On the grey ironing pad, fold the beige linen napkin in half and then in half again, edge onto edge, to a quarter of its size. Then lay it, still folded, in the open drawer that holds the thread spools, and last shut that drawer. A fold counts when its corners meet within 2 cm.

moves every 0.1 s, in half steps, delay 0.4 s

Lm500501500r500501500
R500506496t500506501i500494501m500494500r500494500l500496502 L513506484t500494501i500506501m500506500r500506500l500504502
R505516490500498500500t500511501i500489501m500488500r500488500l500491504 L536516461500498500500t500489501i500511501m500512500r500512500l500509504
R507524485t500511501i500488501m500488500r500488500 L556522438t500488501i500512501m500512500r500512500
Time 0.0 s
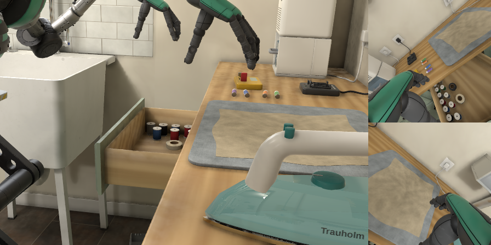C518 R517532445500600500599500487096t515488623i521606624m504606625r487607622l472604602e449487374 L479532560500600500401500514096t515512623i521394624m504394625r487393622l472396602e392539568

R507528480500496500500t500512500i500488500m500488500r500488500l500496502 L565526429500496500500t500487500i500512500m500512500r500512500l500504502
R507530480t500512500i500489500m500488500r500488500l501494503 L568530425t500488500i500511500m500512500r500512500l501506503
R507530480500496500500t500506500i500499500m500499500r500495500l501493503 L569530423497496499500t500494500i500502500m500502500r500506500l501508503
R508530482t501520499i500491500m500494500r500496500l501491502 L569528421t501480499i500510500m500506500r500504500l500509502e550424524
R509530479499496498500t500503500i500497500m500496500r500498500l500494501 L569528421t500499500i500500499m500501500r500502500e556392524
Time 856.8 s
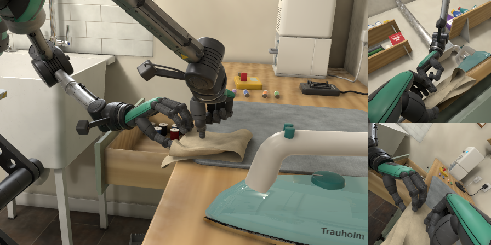C518 R511570447503598522517478596000t521544580i518548625m506544574r490540567l478539560e449483378 L501574456576548457459588526032t515477624i521430625m504430625r487430622l473428610e404557550

Ri499500500 L498476501
L498480501
L498484501
L496490500
L492494501t500499500
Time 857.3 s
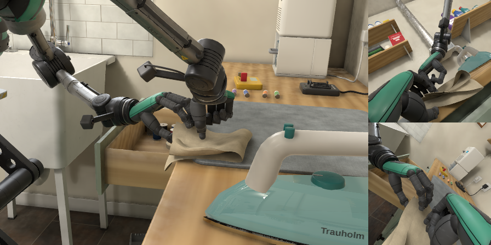C518 R511570447503598522517478596000t521544580i518548625m506544574r490540567l478539560e449483378 L503570456576548457459588526032t515477624i521430625m504430625r487430622l473428610e405558550

L490496502
L492496501
hold
L498498501
L498500501
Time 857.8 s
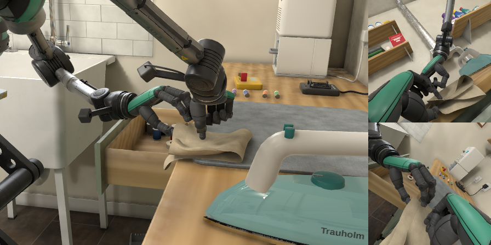C518 R511570447503598522517478596000t521544580i517548625m506544574r490540567l478539560e449483378 L501567456576548457459588526032t515476624i521430625m504430625r487430622l473428610e404557550

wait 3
R500500500 L498500501t500496500i500504500m500504500r500505500l500504500
L496502501
R500502500 L496502501t500496500i500504500m500504500r500505500l500504500e502494506
L496502501t500496500i500504500m500505500r500505500l500505500
L496502501i500504500r500505500l500506500
L496504501t500497500i500504500m500505500r500505500l500506500
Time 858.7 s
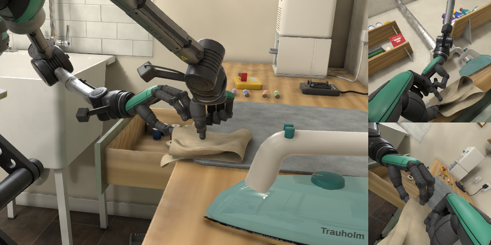C518 R511570447503598522517478596000t521544580i517548625m506544574r490540567l478539560e449483378 L500567456576548457459588526031t515476624i521430625m504430625r487430622l473428610e403557551

L496502501t500497500i500504500m500505500r500505500l500506500
L497502503t500496500i500504500m500505500r500505500l500506500
L497504503t500496500i500504500m500505500r500506500l500506499
L496504501t500496500i500504500m500505500r500506500l500506499
L496506501t500496500i500504500m500505500r500506500l500506500
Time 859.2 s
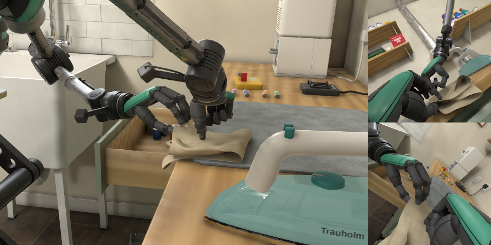C518 R511570447503597522517478596000t521544580i517548625m506544574r490540567l478539560e449483378 L499568456576548457459588526017t515469624i521438625m504438625r487439622l473437610e403556552

L498504501t500496500i500505500m500505500r500506500
Lt499496500i500505500m500505500l500504500
L500500500t499496500i500505500m500505500
Lt500494500i500506499m500505500
Lt500493499i500506498
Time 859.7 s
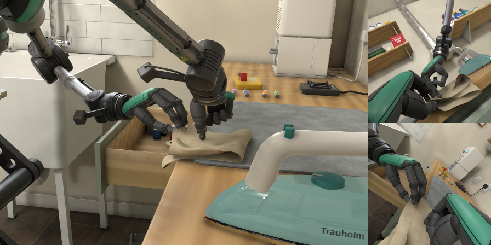C518 R511570447503598522517478596000t521544580i517548625m506544574r490540567l478539560e449483378 L498569457576548457459588526005t516464624i521443625m504445625r487447622l472446609e403555552

Lt500492498i499505498m501504498r500501500
Lt501484495i499509497m501507497
Ri500501500 Lt501477491i498512495m501508495
Lt501475490i498514495m501508496
hold
